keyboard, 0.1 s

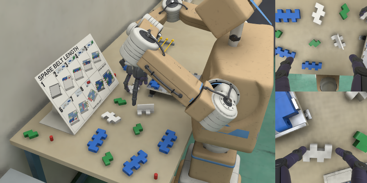R -16 931 1246, 0 100 0, -74 0 -68, 68, tips 0 -43 146, 0 42 147. L 10 778 1004, 0 100 0, 33 0 94, 126, tips 0 75 146, 0 -74 147. Base. Camera 1830, 0 61 79, 100 0 0

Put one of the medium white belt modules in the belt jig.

R> f2 e1
